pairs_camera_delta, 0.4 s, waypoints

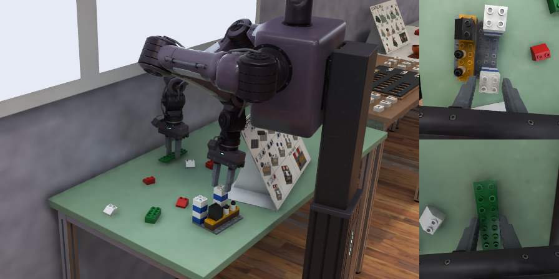R -136 50 2113, -4 92 40, -79 -27 55, 31. L 36 140 1745, -15 95 27, -76 -29 59, 41. Base. Camera 917, 4 -92 -40

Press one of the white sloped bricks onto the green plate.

R: position x=+22 y=-26 z=-76 grip=-31 | L: position x=-37 y=-21 z=-13 rotation rx=+0.4 ry=+9.0 rz=+3.4 grip=+4 | base forward=+0 left=+0 turn_left=+0.0
